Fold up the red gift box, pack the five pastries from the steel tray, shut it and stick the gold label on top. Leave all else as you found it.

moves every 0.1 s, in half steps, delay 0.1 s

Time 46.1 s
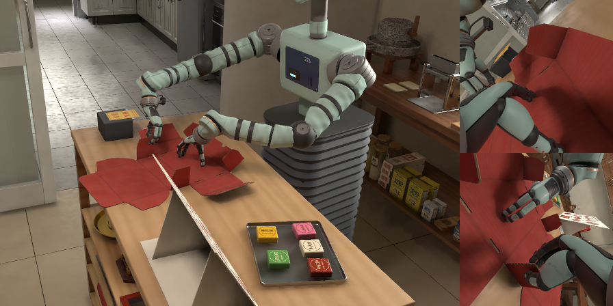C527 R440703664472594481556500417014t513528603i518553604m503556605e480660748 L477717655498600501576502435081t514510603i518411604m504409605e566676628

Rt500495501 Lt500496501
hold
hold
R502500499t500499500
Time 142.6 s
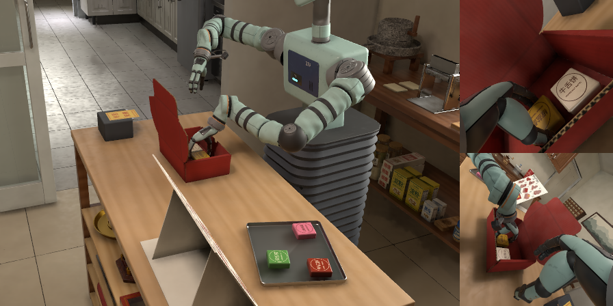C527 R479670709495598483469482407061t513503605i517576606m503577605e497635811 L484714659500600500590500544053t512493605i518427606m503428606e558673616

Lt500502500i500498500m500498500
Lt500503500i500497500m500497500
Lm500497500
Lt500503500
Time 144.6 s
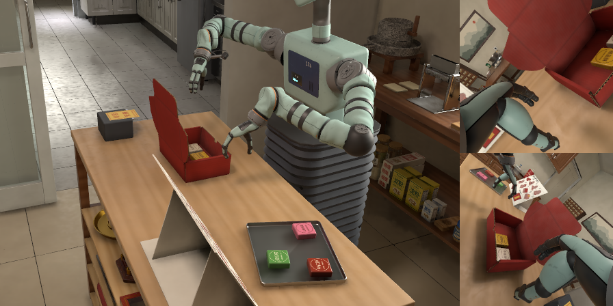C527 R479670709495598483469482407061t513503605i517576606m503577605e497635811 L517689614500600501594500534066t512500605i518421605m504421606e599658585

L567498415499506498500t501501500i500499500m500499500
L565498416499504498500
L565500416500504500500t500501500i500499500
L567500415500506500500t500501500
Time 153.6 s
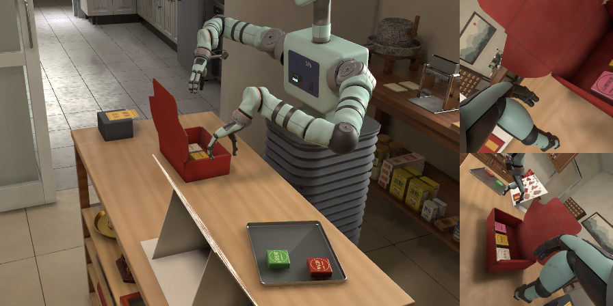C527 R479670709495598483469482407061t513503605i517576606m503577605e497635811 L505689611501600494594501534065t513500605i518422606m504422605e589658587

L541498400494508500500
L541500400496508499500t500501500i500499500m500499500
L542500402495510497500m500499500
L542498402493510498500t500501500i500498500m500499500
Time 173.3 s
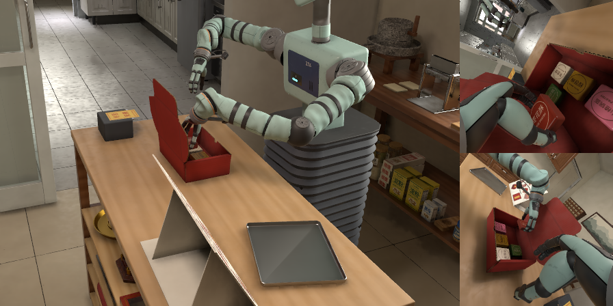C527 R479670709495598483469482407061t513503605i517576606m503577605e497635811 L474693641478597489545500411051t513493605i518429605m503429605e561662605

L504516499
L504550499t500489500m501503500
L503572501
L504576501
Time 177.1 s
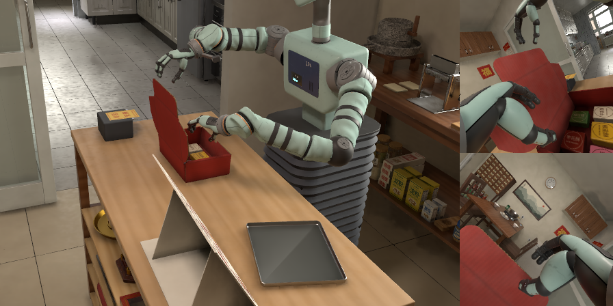C527 R457640651458588479421453461040t513514604i518566606m503566605e480630741 L487678626472581552589542481051t513492605i518429605m504428605e588671592

L513490481528478497500t500498500i500502500
L513490481527478498500t500494500i500505500m500502500
L513490481527476498500t500499500i500501500m500501500
L513490483528476497500
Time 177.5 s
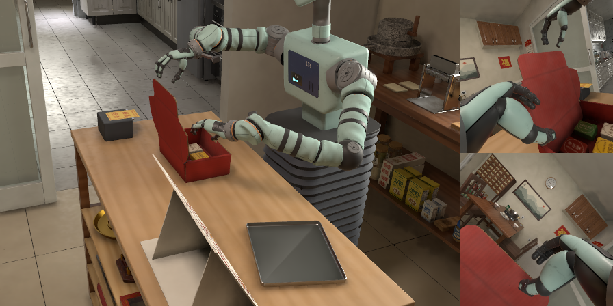C527 R456640651458588479421453461040t513514604i518566606m503566605e480630741 L489676621464569562591542507045t513489605i518432605m504430605e596673591

L514490485528478497500t500501500i500499500m500501500
L513490483527478498500e524510503
L513492483526478496500t500498500i500502500e523510501
L512492484526478496500t500493499i500505500m500502500e525504498
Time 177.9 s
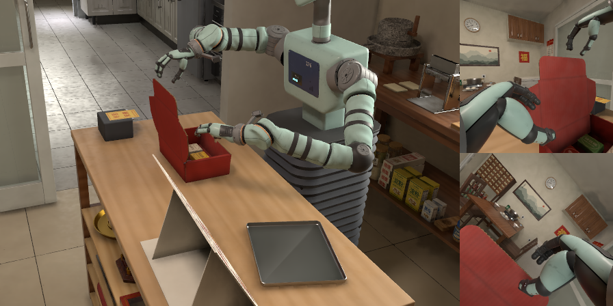C527 R456640651458588479421453461040t513514604i518566606m503566605e480630741 L491674617454556569588535531046t513490605i518431605m504431605e603675591

L512490484528476497500t500499500i500501500m500501500
L514488485528476497500m500501500
L514490485527478498500t500502500i500499500m500501500
L512490484527478498500
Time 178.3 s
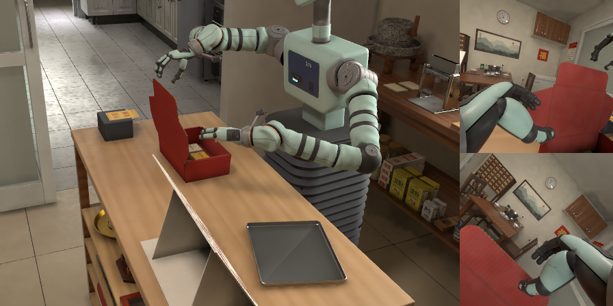C527 R456640651458588479421453461040t513514604i518566606m503566605e480630741 L494672612443542570582524553043t513488605i518433605m504432605e609675590

L510490484527476498500t500498500i500501500
L508492485528476497500t500499500m500501500
L499492484528478497500t500498500i500501500
L487490481527478498500t499500500m500501500
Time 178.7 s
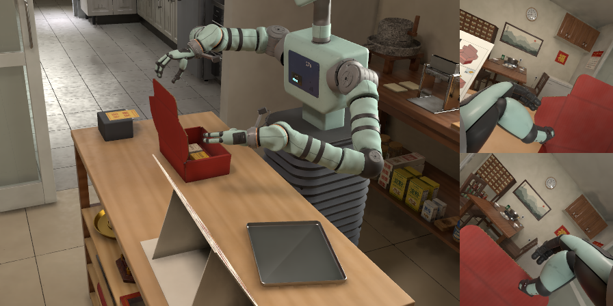C527 R456640651458588479421453461040t513514604i518566606m503566605e480630741 L495670608431529566571509570041t513487604i518434605m504433605e613680594

L464494480520480498500m500501500
L429500481512488498500
L429500487
L463500497
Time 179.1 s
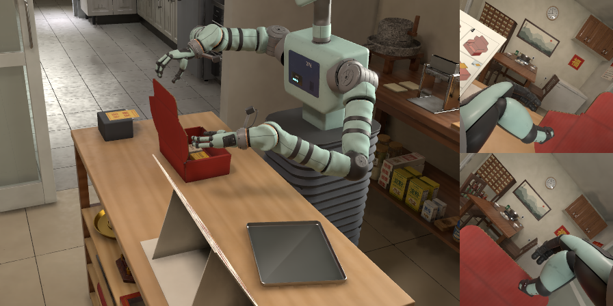C527 R456640651458588480421453461040t513514604i518566606m503566605e480630741 L484670603424521562563497578040t512487604i518434605m504434605e603686598

hold
hold
hold
L501496502
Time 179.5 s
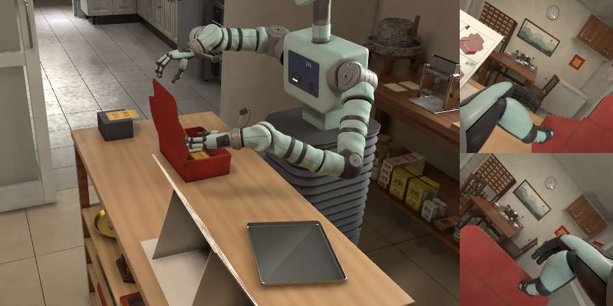C527 R457640651458588479421453461040t513514604i518566606m503566605e480630741 L482670603424522562563498578040t512487604i518434605m504434605e599685599

hold
R498500501 L499496503
R498500501 L499496504
hold
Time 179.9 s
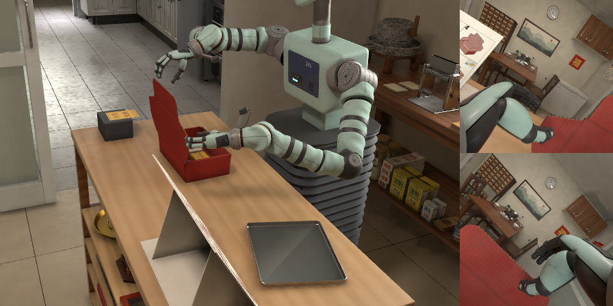C527 R456640650458588479421453461040t513514604i518566606m503566605e480630741 L481670603424522561563498578040t512487604i518434605m504434605e599685599

hold
hold
Re503540489
R503496501e510584472
Re519600460
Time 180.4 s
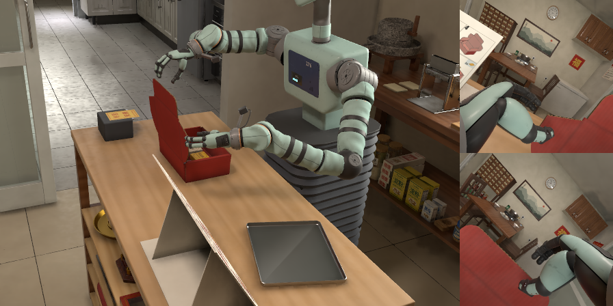C527 R456640650458588479421453461040t513513604i518566606m503566605e480634740 L481670603424522561563498578040t512487604i518434605m504434605e599685599

Re529600455
Re540592449
Re550582446
Re557572443
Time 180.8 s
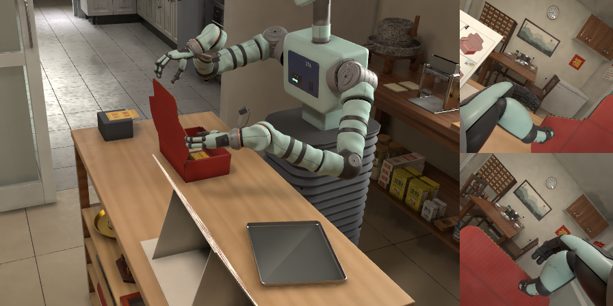C527 R456640650459589479421454460040t513513604i518566606m503565605e486655729 L481670603424522561563498578040t512487604i518434605m504434605e599685599

Re562560444
R501500504e554544453
Re530522476
hold
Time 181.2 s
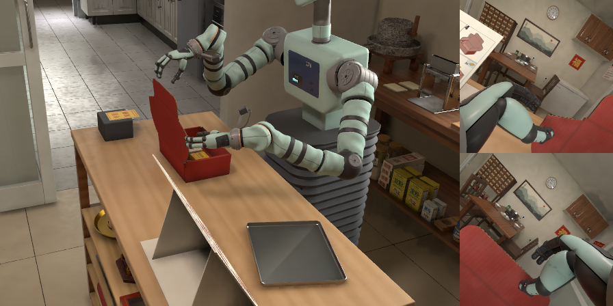C527 R456640650459589479421454461040t513513604i518566606m503565605e499667718 L481670603424522562563498578040t512487604i518434605m504434605e599685599

hold
hold
R494512500t500501500i500498500m500499500e488500514
R488526495t500504500i500496500m500498500e478500528
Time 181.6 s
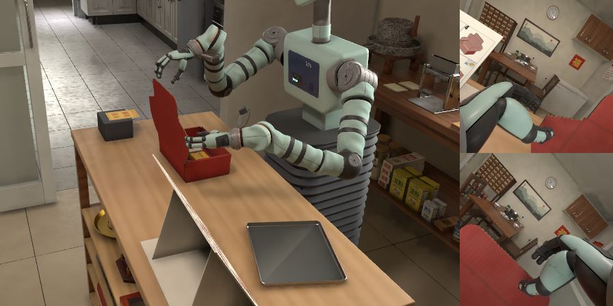C527 R456640650458588479421453461040t513513604i518565606m503565605e500668717 L481670603424522561563498578040t512487604i518434605m504434605e599685599

R485532492t501516497i500489498m500495499e475498533
R485530494t500501500i500498500m500499500e478496530
R491516499t501512497i500492498m500494499e487496519
R499504503t499495501i500503500m500499500
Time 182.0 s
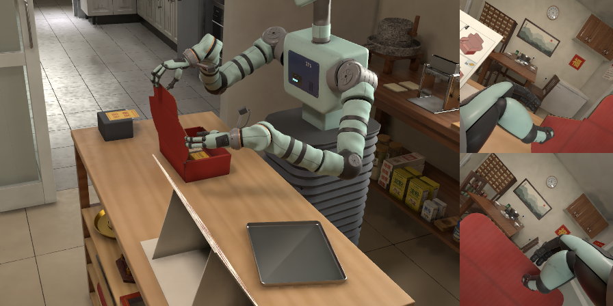C527 R452648648458588480421453461027t513521604i518559605m503562605e495668723 L481670603424522561563498578040t512487604i518434605m504434605e599685599

hold
Rt499497501i500500501m500499500
Rt500503501m500496501
hold
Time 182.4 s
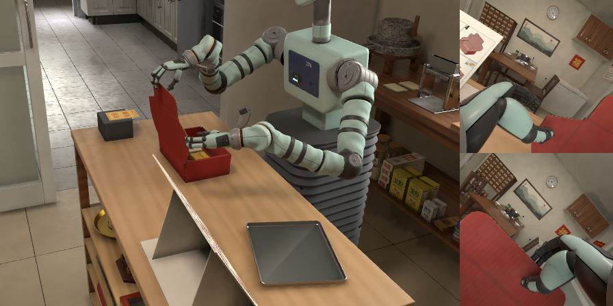C527 R452648648458588479421453461027t512520604i518559605m503560605e495668724 L481670603424522561563498578040t512487604i518434605m504434605e599685599

Rt500505500i500496500m500496500
Rt500505500i500495500m500494500
Rt500505500
Rt500505500i500495500m500495500
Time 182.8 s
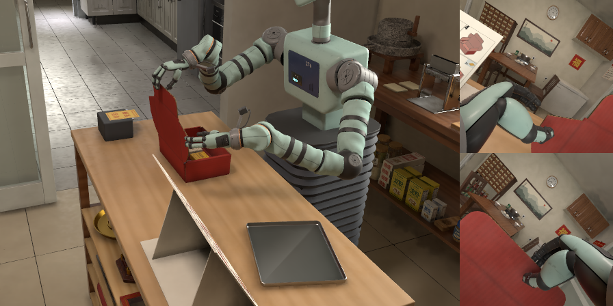C527 R452648648458588479421453461016t513526605i518553605m503554605e495668724 L481670603424522561563498578040t512487604i518434605m504434605e599685599

Rt500505500i500495500m500494500
Rt500505500i500495500m500494500
Rt500505500i500495500m500494500
Rt500506500i500495500m500494500
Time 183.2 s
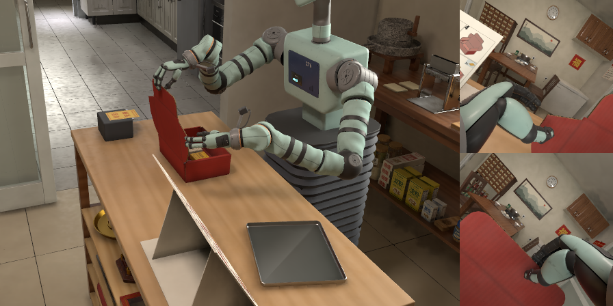C527 R452648648458588479421453461004t513531605i518548605m503547606e495668724 L481670603424522561563498578040t512487604i518434605m504434605e599685599

Rt500507498i500496499m500497499
Rt502521491i499487494m501493496
Rt504532481i498480488m501489492
R503496503499500503500t505535478i498478487m501488492
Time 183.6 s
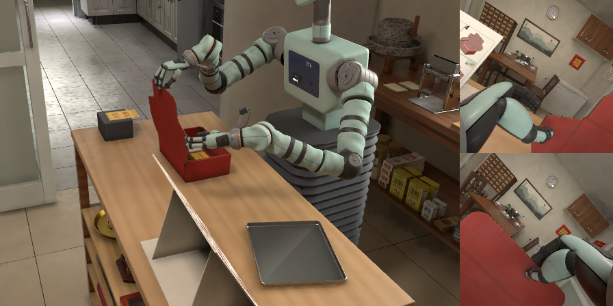C527 R452648648458588480421453461000t513533605i518545605m504545606e495668723 L481670603424522561563498578040t512487604i518434605m504434605e599685599

R514496510496500508500t505534479i498478488m500487492
R526498515494500513500m500486492
R529504518492500513500t505532480
R526510517494500513500
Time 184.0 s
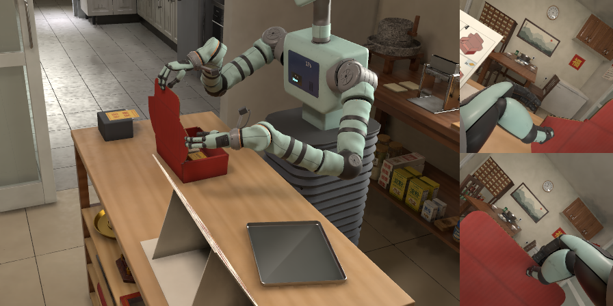C527 R456648650453585476424447462000t513536604i518545605m505546605e496671725 L481670603424522562563498578040t512487604i518434605m504434605e599685599

R526516515494500515500
R523524513494500515500
R519528513492500515500t505530482i498476487m499485492
R516532510492500515500i498475486m499483491e499526536
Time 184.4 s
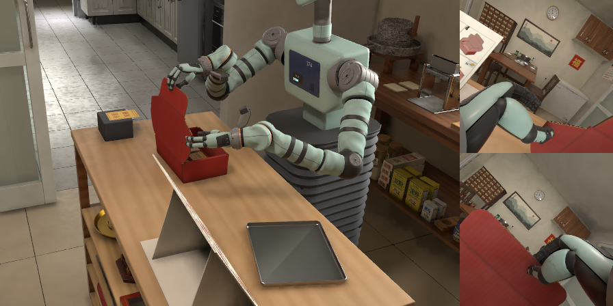C527 R462650653443577472431437466000t513538602i518547605m506547606e497677730 L482669603424522561563498578040t512487604i518434605m504434605e599685599

R506528506t505529482i498476487m499485492e497514524
hold
hold
hold
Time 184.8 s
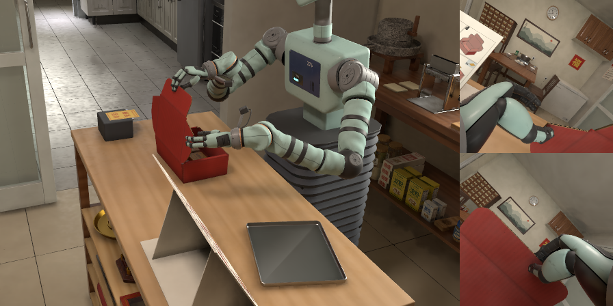C527 R464652654439573469435431468000t513541601i518549606m508549607e497680734 L482670603424522561563498578040t512487604i518434605m504434605e598685599

R495516497
R492514496
R482510491504500492500
R472506486506498487500
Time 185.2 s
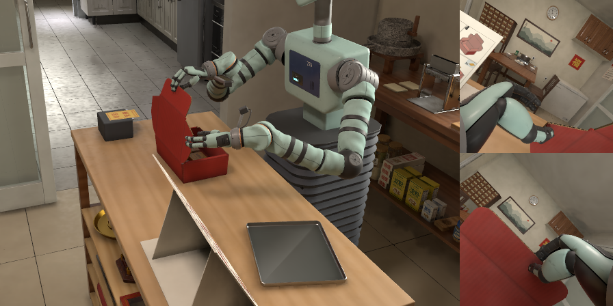C527 R464652654439573470434432468000t513542601i519549606m509549607e497680734 L481669603424522561563498578040t512487604i518434605m504434605e598685599

R467502483508498487500
R472502486508498487500
R485508492504498494500
R500514500499498503500 L501496502
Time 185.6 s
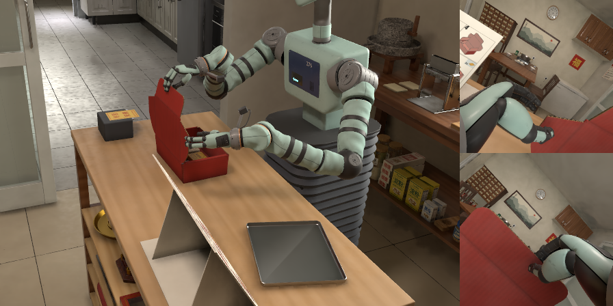C527 R458651651446580473429440464000t513541601i519549606m508549607e496676730 L481670603424522561563498578040t512487604i518434605m504434605e598685599

R511524507495498510500
R515530508494498515500
R508528504497498509500
hold
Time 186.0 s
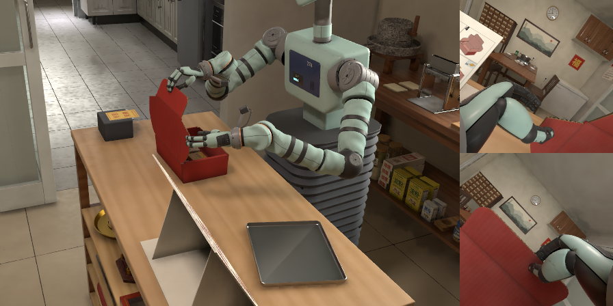C527 R461652653439573469435432467000t514542601i519550606m509550607e496679734 L482669603424522561563498578040t512487604i518434605m504434605e598685599

hold
hold
hold
hold
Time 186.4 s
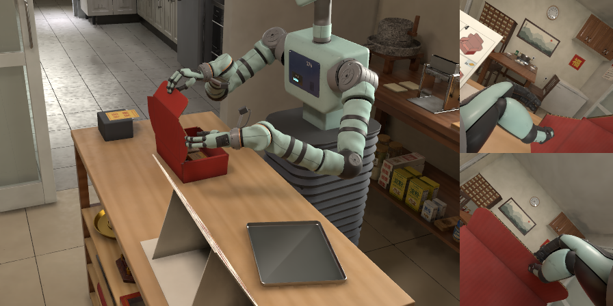C527 R461653653439572468435431467000t514541602i519550606m509550607e496680735 L481670603424522561563498578040t512487604i518434605m504434605e598685599

hold
hold
R503522501497500509500
R506536504490500520500e497518541
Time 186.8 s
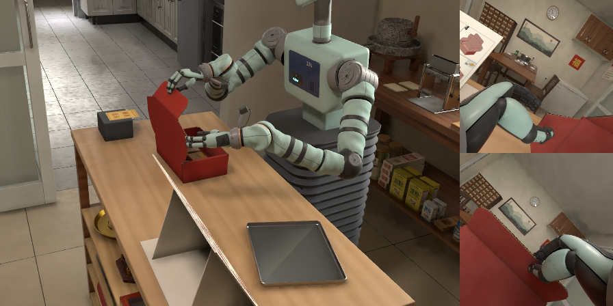C527 R461654653438571468436430467000t514541602i519550606m509550607e496680736 L481669603424522561563498578040t512487604i518434605m504434605e598685599

R498544501488500523500e495516544
R488548495488500523500e497512537
R478548490488500523500
R472548486490498522500t504531479i497475487
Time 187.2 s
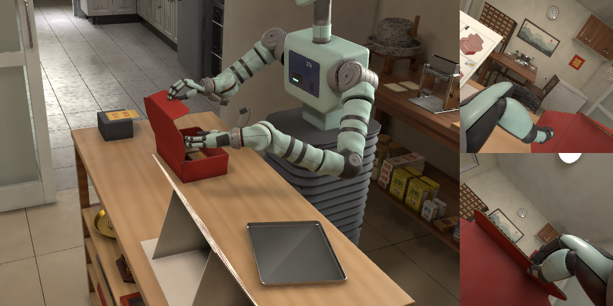C527 R460661652425554462451416476000t514538603i519548606m509550607e496683744 L481669603424522561563498578040t512487604i518434605m504434605e598685599

R470552487493498517500t504531480
R472552486494498513500i497474486
R482540491
R495524497
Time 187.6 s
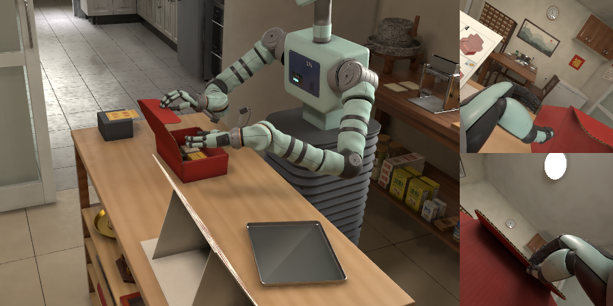C527 R454667649418538457466407483001t514538603i519550606m509553607e496684746 L481669603424522561563498578040t512487604i518434605m504434605e598685599

R518504509507500489500
R535490518512500484500e503506510
R543486522512498479500e504506507
R540488521512498479500t503524487i498478490m495483493
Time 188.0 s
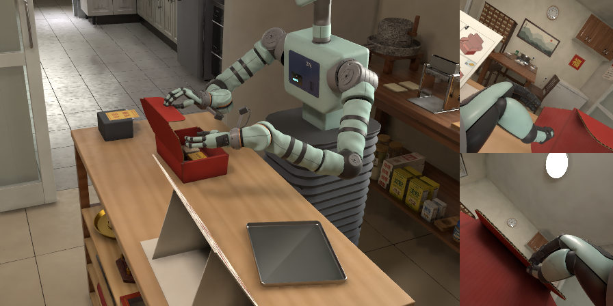C527 R459665652420543459462410481001t514538603i519550606m509553607e496685747 L481669603424522562563498578040t512487604i518434605m504434605e598685599

R523498513t501509497i499492498m498495499
Rt501500500i501501500m501501500
Rt501499500i502501500m502502500
R498504501t501499499i501501499m501502499
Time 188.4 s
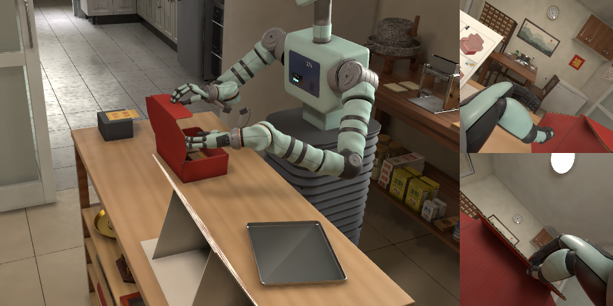C527 R464664654423549460457413477005t514536604i519553607m508554608e497687748 L481670603424522561563498578040t512487604i518434605m504434605e598685599

Rt500498499i500501499m501502499
Rt500492500i499503499m501504499
R501500502501500497500t499486501i499507499m500509499
R501500502i499506499m497505499
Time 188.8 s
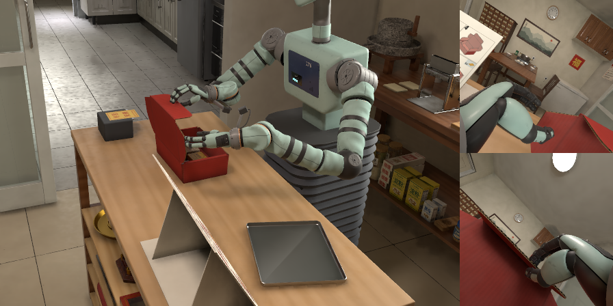C527 R463664654423550460455414477014t514531603i519557606m509559607e498687747 L481669603424522561563498578040t512487604i518434605m504434605e598685599

Rt499492501i499504499m496500499
Rt500496500i499500499m497496499
hold
R502494506t500496500i499501499m498499499
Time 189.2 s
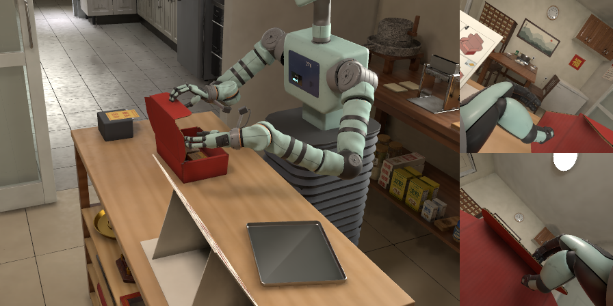C527 R464664654424551460455414476029t513521604i518562605m505562606e498687747 L481670603424522561563498578040t512487604i518434605m504434605e598685599

R510478524t500496500m498499499
R516462543497500499500t500495500i500503500m498501499
R510464556490498489500i501501501
R498474559483496480500m499501499e501508542
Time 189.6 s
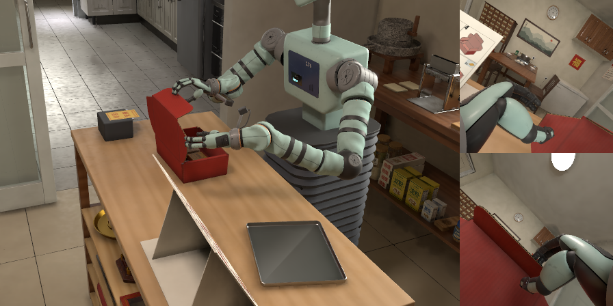C527 R466659660425552459453414477034t513516604i517564604m503562605e498687750 L481670603424522562563498578040t512487604i518434605m504434605e598685599

R488486554479494475500m499501500
R482496548479492473500m500501500
R479500545479492473500m501501501
R479500545479494473500t500499500i500501500
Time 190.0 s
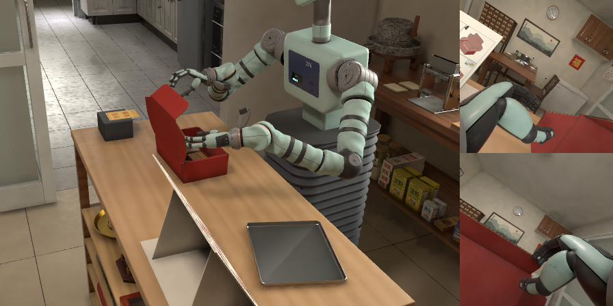C527 R463657671439558446438422487036t513515604i518564605m502564605e499690759 L481670603424522562563498578040t512487604i518434605m504434605e598685599

R481500544476494472500e506504544
R481500544477492474500m500501500
R479500545479492473500
R481502544479494473500t500499500m500501500
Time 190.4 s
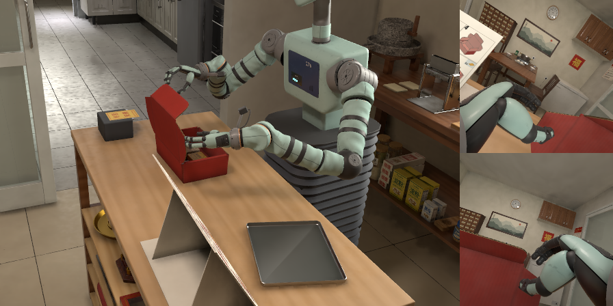C527 R459658680455559433424436495038t513515604i518565605m503565605e501691770 L481670603424522562563498578040t512487604i518434605m504434605e598685599

R480502542479494473500
R480502542479492473500
R479504538477492474500e509492548
R477506533477492474500
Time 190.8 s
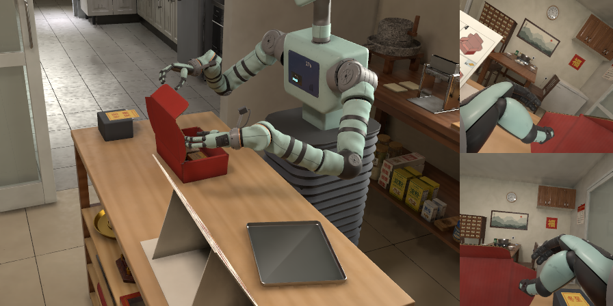C527 R455659689471554421412453500039t513514604i518565605m503565605e503691780 L481670603424522562563498578040t512487604i518434605m504434605e598685599

R473508528479492473500
R471512520479494473500i500501500
R468516511479494473500
R463518502479492473500
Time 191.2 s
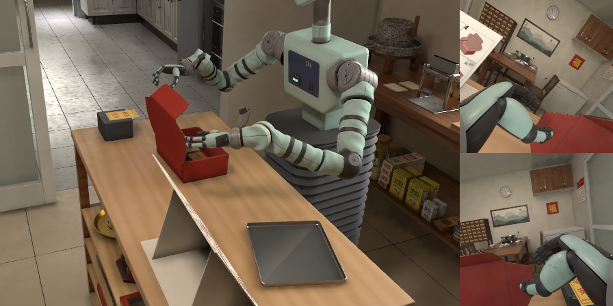C527 R449661693487544411404472501039t513514604i518565605m503565605e505689788 L481670603424522561563498578040t512487604i518434605m504434605e598685599

R460522494477492474500
R458526486476492472500
R456528483479492473500
R461524483481494475500
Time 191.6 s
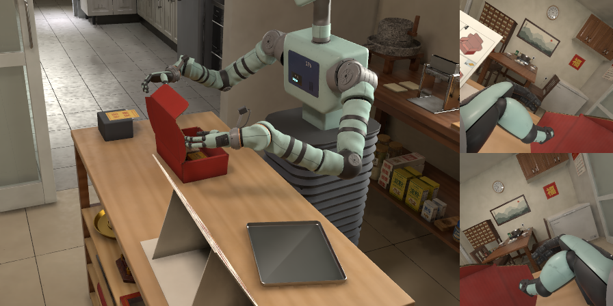C527 R440667691501529404400493497039t513514604i518565605m503565605e504688787 L481670603424522561563498578040t512487604i518434605m504434605e598685599

R478514490489498485500
hold
R503498501500500500500
hold
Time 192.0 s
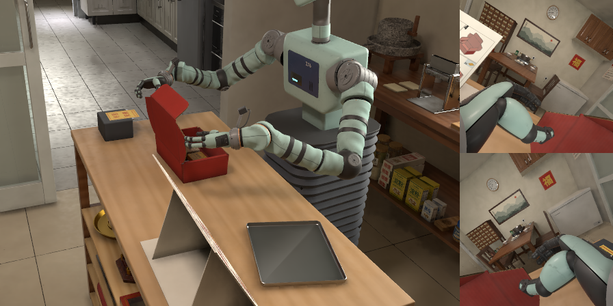C527 R435670689505522403400503495039t513514604i518565605m503565605e502687785 L481670603424522561563498578040t512487604i518434605m504434605e598685599

hold
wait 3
R504496499
hold
hold
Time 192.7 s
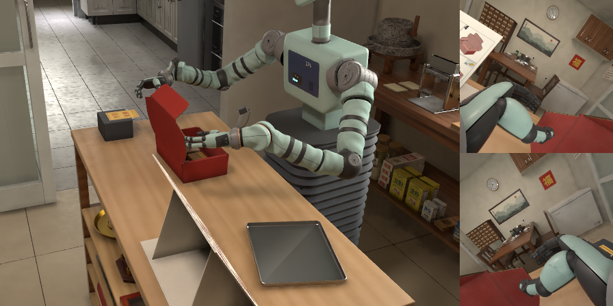C527 R435670689506522403400503495039t513514604i518565605m503565605e501687785 L481670603424522561563498578040t512487604i518434605m504434605e598685599

hold
R503500484t500501500 L486500509t500499500
R503504465t501508499i500495499m500497499 L468504517t501491499i500506500m500503500
R502506460t500502500i500498500m500498500 L462506519t500498500i500502500m500502500
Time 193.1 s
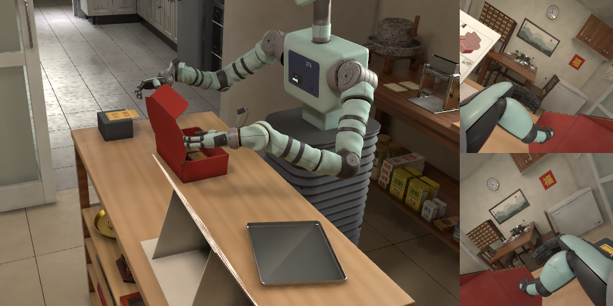C527 R436670686506522403400502495039t513514604i518565605m503565605e501688784 L478670604424522562563498578039t512486604i518434605m504434605e597686599

R500506462t500504500i500496500m500495500 L466506517t500496500i500505500m500505500
R503502478i500496501 L481502513t500498500i500504500m500505500
R504498494t500506499i500496499m500498499 Li500502500m500501500
Rt501520495i499487497m500494498 L504494501502500499500t501483496i499511498m500505499
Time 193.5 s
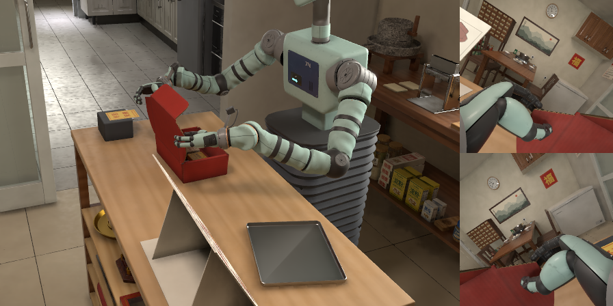C527 R435672680506522403400503495029t513519604i518560605m503560605e501689777 L472672607424522562563498578028t513481604i518440605m504440605e590687602

Rt500502500i500497500m500496500 Lt500499500i500502500m500502500
Rt500499501i500499501 Lt500499500i500504500m500504500
Rt499496503i500500502m500497502 Lt499501502i500502501m500504501
Ri500497501m500496501 Lt500499501i500504500m500504500
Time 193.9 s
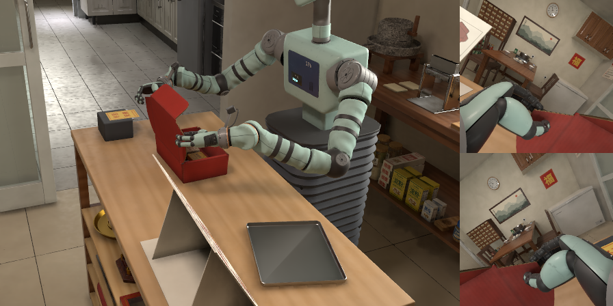C527 R436672680506522403400503495018t513525604i518555605m503556605e501689777 L472671607424522562563497578019t513476604i518445605m504443605e590686602

Rt500503500i500496500m500495500 Lt500497500i500505500m500505500
Rt500505500i500494500m500494500 Lt500495500i500505500m500505500
Rt500505500i500494500m500494500 L503498501i500505500m500505500
Rt500504500i500494500m500494500 Lt500496500i500505500m500505500
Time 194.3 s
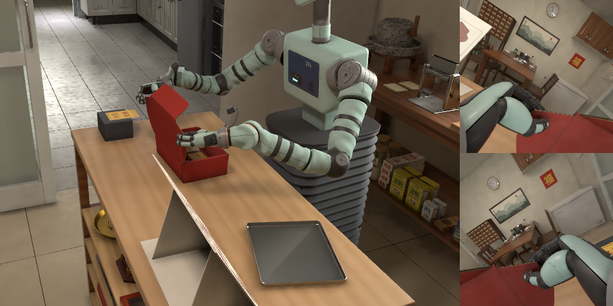C527 R435672680506522403400503495009t513528605i518550606m503550606e501689777 L472671607424522562563497578010t513472604i517451605m504449605e590686602

Rt500505500i500494500m500494500 Lt500496500i500505500m500505500
Rt500505500i500495500m500494500 Lt500496500i500505500m500505500
Rt500504499i500495498m500498499 Lt500501500m500505500
Rt502519492i499486493m501495496 Lt500492498i500506498m500502499
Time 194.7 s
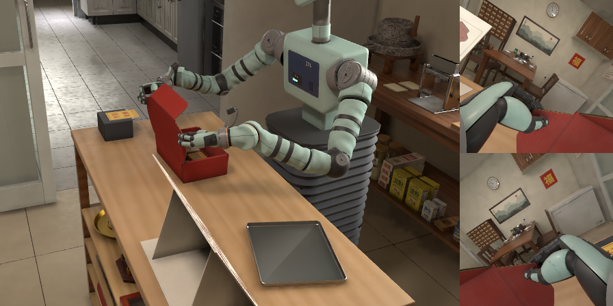C527 R435671680506522403400503495002t513531605i518546606m503544606e501689777 L472672607424522562563497578002t513470605i518455606m504455605e590686602

Rt504531483i498480489m501491494 Lt502478490i499515492m500505496
Rt505534479i497478487m501489493 Lt504466481i498521487m500508494
R501496502500500500500 Lt505465479i499522487m500509494
R501496502i497476486m501488493 Lt505467480m501510494
